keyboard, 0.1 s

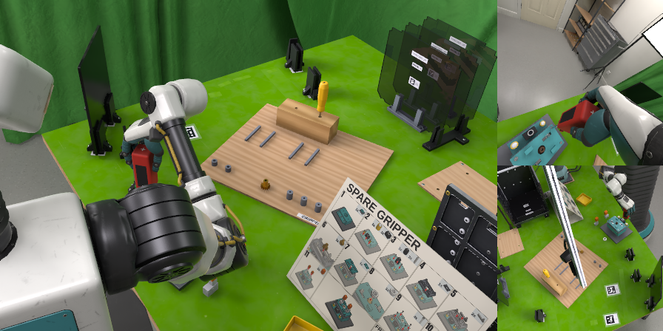R -211 812 928, 0 100 -1, -95 1 32, 36, tips 14 22 124, 21 72 126, 4 74 126, -12 62 121, -28 67 109. Base. Camera 1088, 2 66 75, 100 -3 0

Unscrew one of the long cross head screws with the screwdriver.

> f1 x15
